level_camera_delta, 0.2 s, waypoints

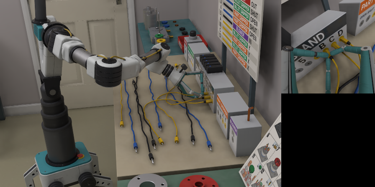R 257 837 1606, 81 54 -23, -58 66 -47, 9, tips 0 -5 162, 12 7 165, -11 7 165. Base. Camera 877, -3 45 89, 100 6 0

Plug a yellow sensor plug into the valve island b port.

R510499501500500499497t500502500i475491484m525492483 B500500500
